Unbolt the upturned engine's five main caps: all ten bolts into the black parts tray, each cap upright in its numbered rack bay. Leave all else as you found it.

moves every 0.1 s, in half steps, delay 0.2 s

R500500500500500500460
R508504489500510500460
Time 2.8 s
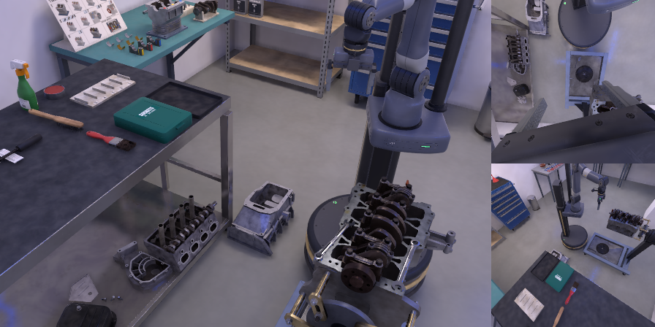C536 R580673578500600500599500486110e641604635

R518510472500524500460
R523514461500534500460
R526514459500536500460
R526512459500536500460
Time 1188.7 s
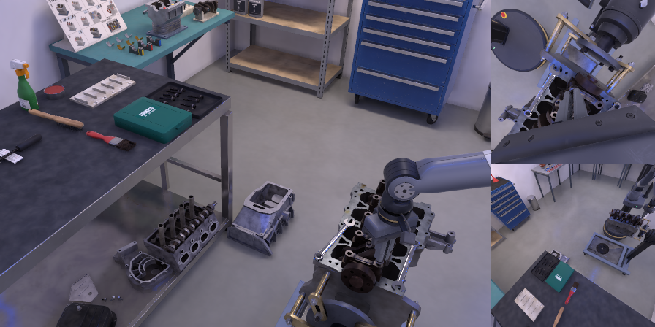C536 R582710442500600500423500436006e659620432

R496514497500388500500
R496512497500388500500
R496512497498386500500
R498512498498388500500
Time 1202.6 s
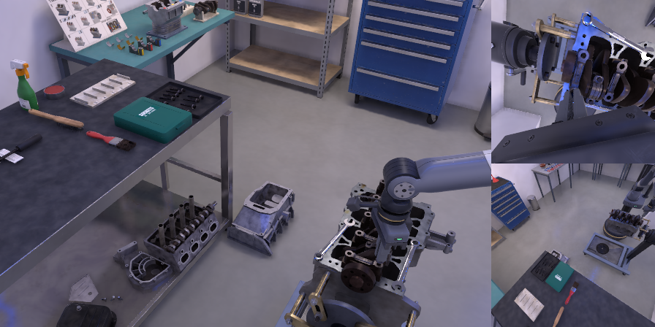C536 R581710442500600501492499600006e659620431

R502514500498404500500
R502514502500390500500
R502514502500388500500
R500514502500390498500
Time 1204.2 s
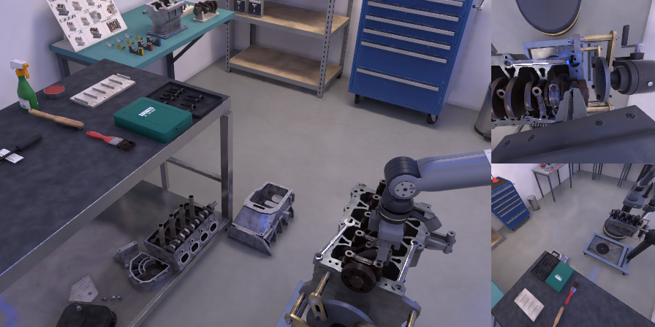C536 R582709442500600500495500400005e660620432

R499514494500388500500
R499514494500386500500
R499514494498386498500
R499514494498386498500
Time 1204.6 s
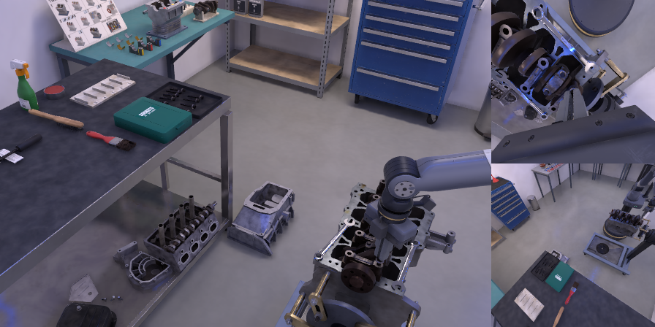C536 R582709443500600501569501428005e660620432

R501514494498388500500
R501514494498388500500
R503514496500388500500
R503514496500388500500
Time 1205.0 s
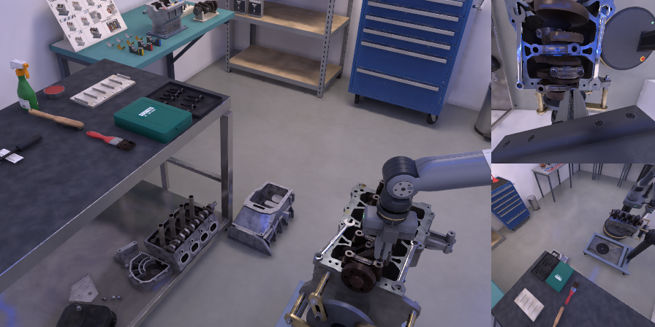C536 R581709443500600500600500502005e659620432

R503514496498388500500
R503514496498388498500
R503514496500396498500
R502514498500434500500
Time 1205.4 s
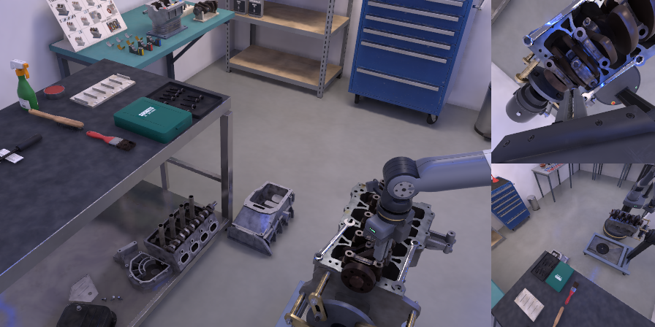C536 R581709442500600500559500581006e659620432

R502514498498474500500
hold
hold
R504500499
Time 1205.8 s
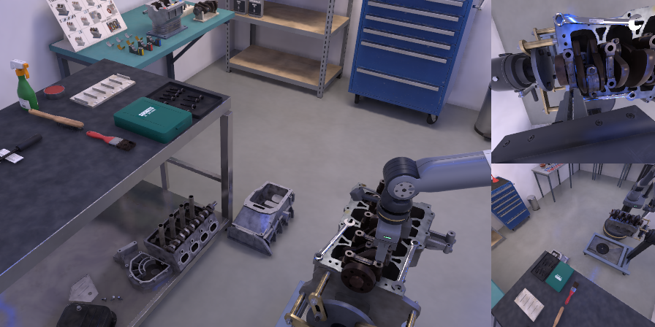C536 R581709442500600501533500595006e659620431

R504490501498502500500
R502488500500516500500
R502492500500534500500
R502498500500566500500
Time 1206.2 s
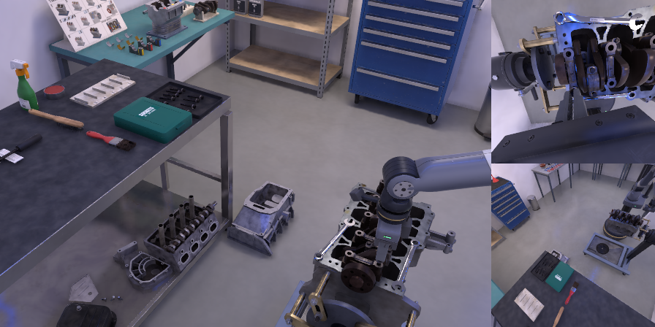C536 R581708442500600500537500593006e660620431

R502498500500594500500
R502498500500606500500
R504498501500610502500
R504500501500612502500
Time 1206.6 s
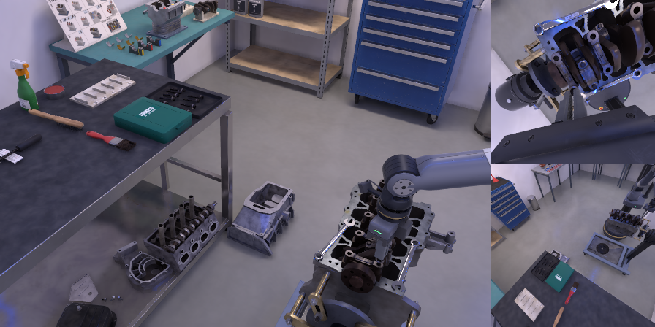C536 R581708442500600500578500562006e660620431

R504498501500610500500
R502498500500608500500
R502500500500610500500
R502500500500608500500
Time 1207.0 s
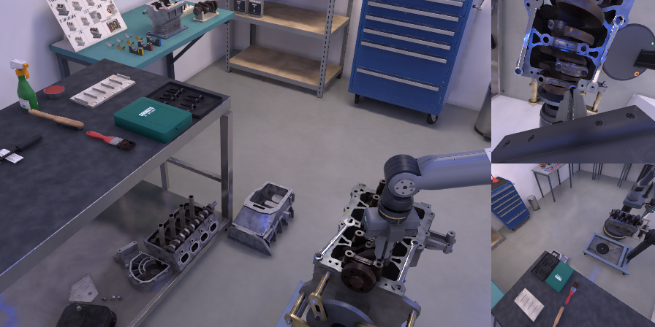C536 R582708442500600500599500484006e660620431

R502500500500610500500
R502498500500610500500
R502498500500608500500
R502498502500610500500
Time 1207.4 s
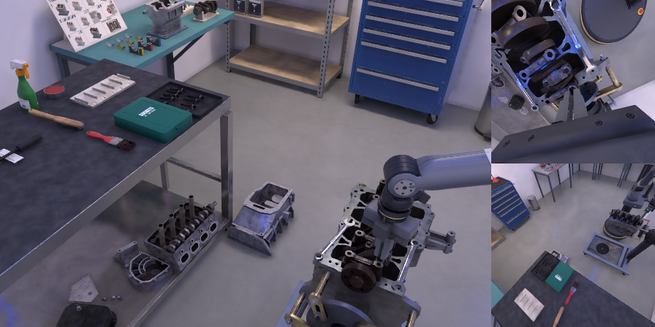C536 R581708442500600500557500418006e660620431

R502500502500610500500
R502500502500610500500
R502498500500610502500
R504498501500612502500
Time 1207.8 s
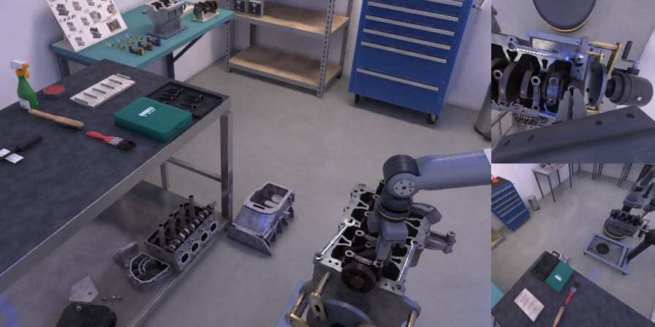C536 R581708442500600500479500402006e660620431

R504498501500610500500
R502500500500610500500
R502500500500610500500
R504498501500610500500
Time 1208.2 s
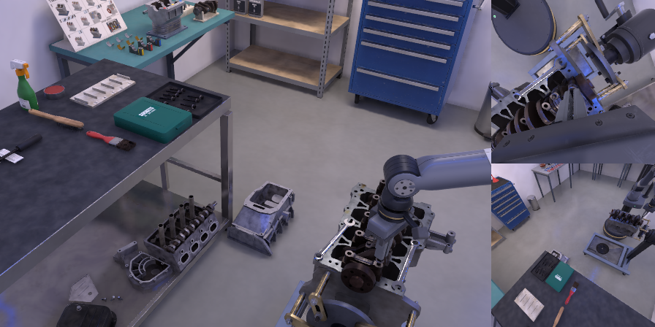C536 R581708442500600500409500458006e660620431

R502498500500610502500
R502498500500610502500
R502498500500610500500
R502498500500610500500
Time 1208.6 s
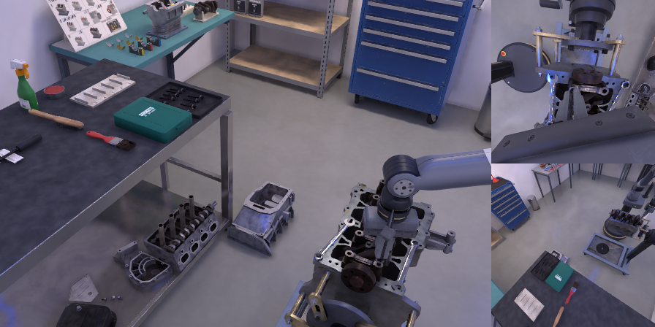C536 R581708442500600500404500529006e660620431

R502500500500610500500
R502500502500608500500
R502500502500600500500
R504504501500566502500
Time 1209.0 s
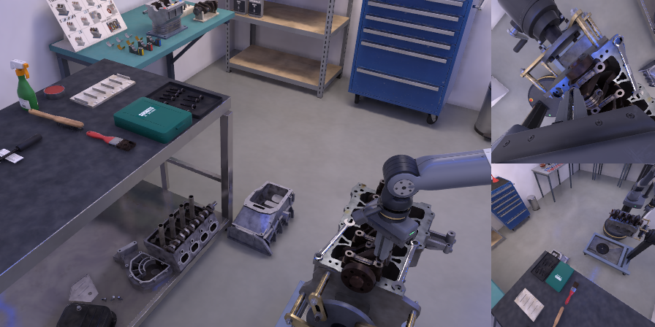C536 R581708442500600500456500590006e660620432

R504508501
R502512500
R502514500500500500500
R502514500
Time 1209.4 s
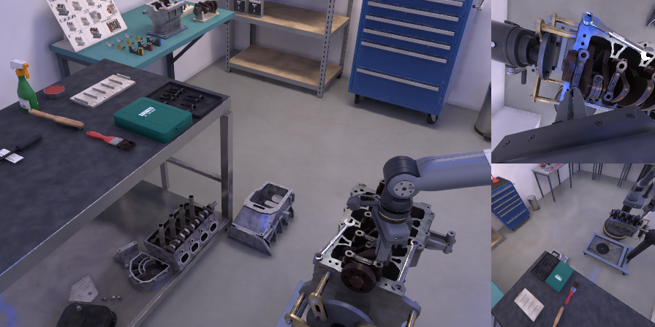C536 R581709442500600500493500600006e660620432

hold
hold
R502514500500484498500
R502514502500462498500
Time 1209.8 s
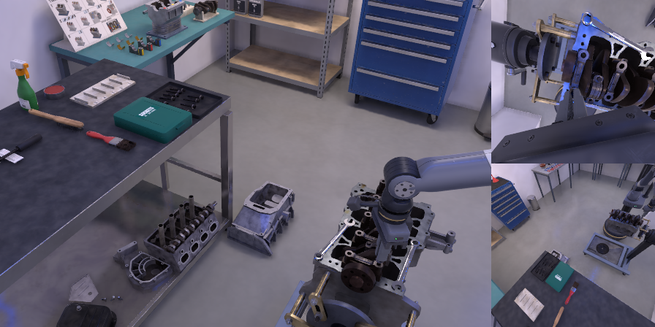C536 R581709442499600500493500600006e660620432

R502514502500432500500
R502514502498406500500
R500514502500392498500
R500514502500388498500
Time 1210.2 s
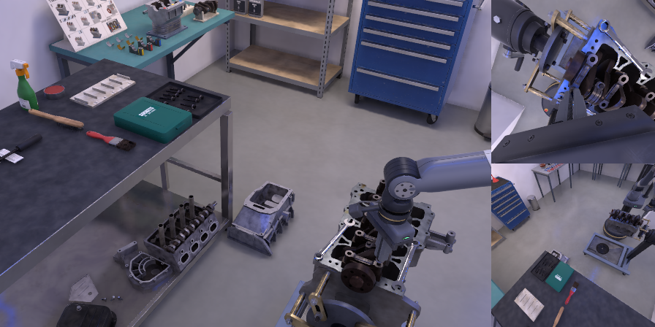C536 R581709442499600500450500587006e660620432

R500514502500388500500
R500514502498388500500
R498514502500388500500
R498514500500388500500
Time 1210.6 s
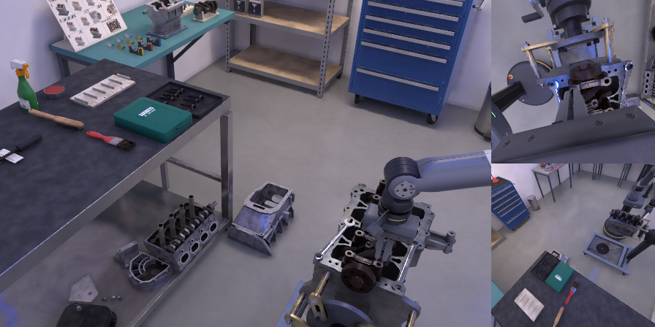C536 R582709442500600500402500522005e660620432

R498514500500390500500
R498514500500388500500
R496514497500386500500
R496514497500386498500
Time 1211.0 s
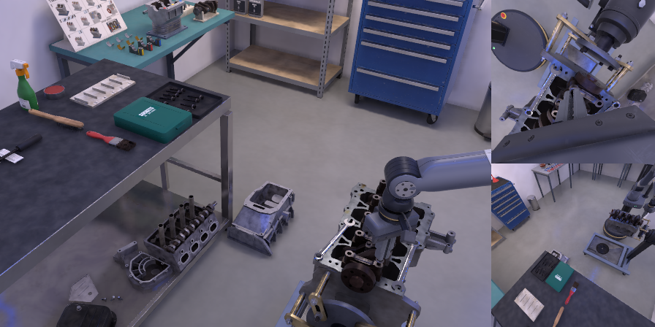C536 R582709442499600500423500436005e660620432

R496514497500388498500
R496514497498388500500
R496514497498388500500
R497514496500388500500
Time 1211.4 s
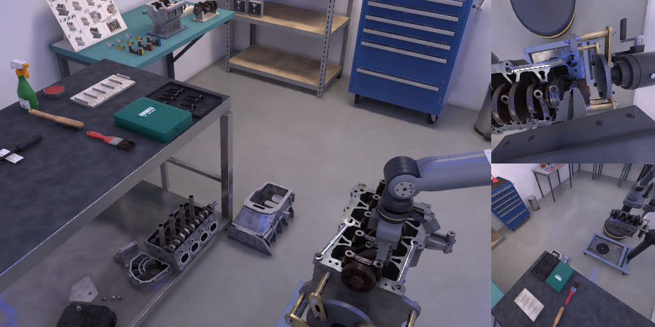C536 R582709442500600500484500401005e660620432

R499514496500388500500
R499514496498386500500
R499514496498388500500
R499514496500388500500
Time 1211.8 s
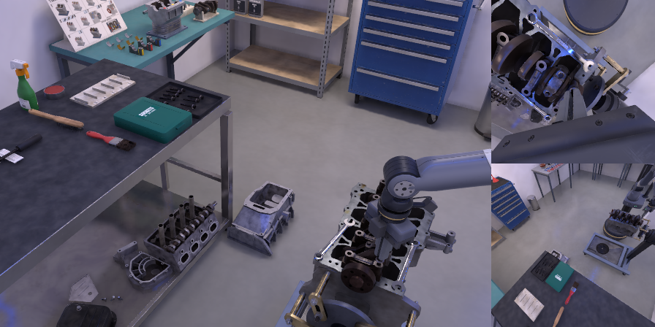C536 R582709442500600500562500421005e660620432

R501514496500388500500
R501514494498388500500
R501514496498388500500
R501514496500390500500
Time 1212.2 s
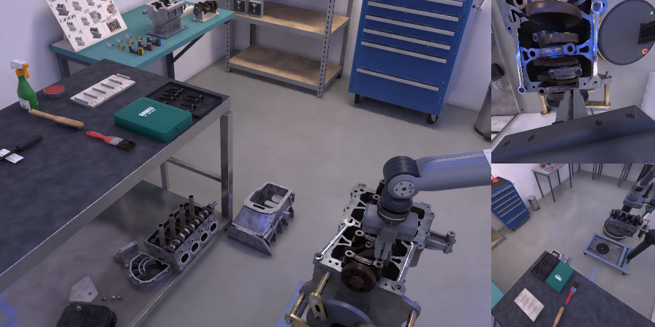C536 R581709442500600500600500492005e660620432

R503514496500388500500
R503514496500386498500
R503514496498390498500
R502514498498394498500
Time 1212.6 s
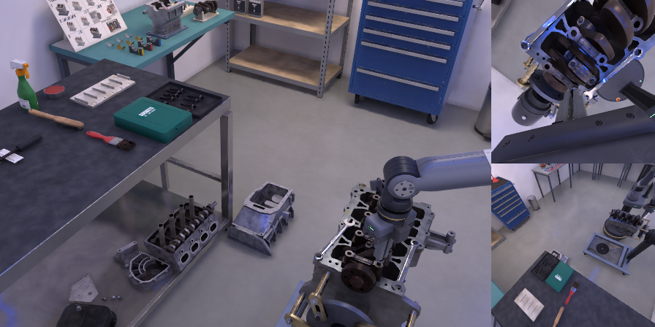C536 R581709442500600501574500567005e660620431

R502514498500434500500
R502514498500474500500
hold
hold
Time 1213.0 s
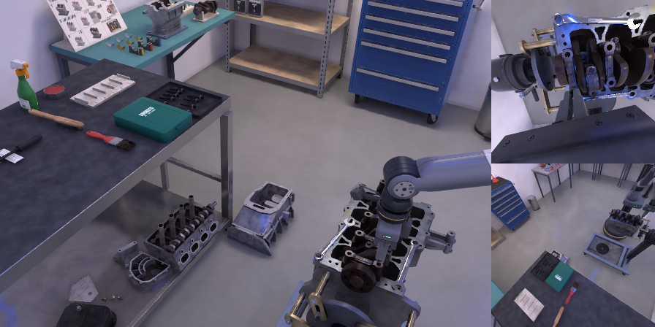C536 R581709442499600501533500595005e660620431

R502502500
R502492500498502500500
R502488500500516500500
R504490501500534500500
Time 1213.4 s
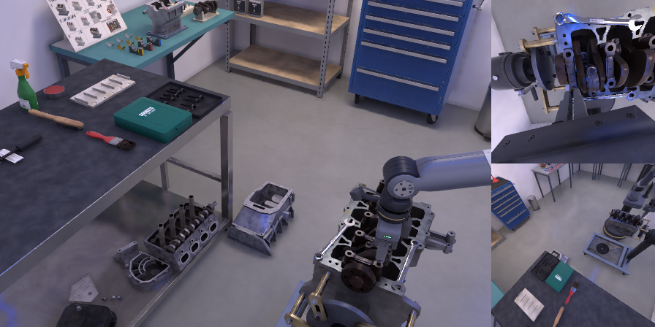C536 R581709442500600500533500594006e660620432

R502496500500564500500
R502498500500594500500
R502500500500606500500
R502500500500610500500
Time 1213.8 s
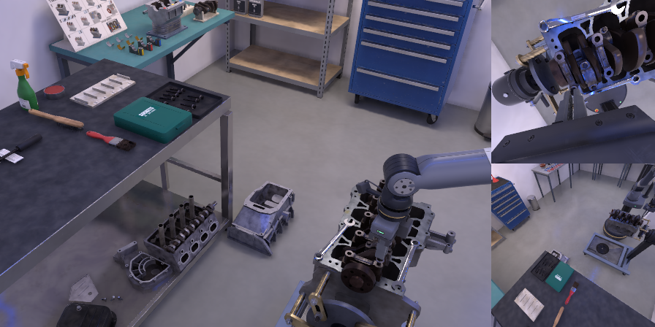C536 R581707442500600500572500570006e660620431

R502500500500610500500
R502498500500610500500
R504498501500608500500
R504500501500610500500
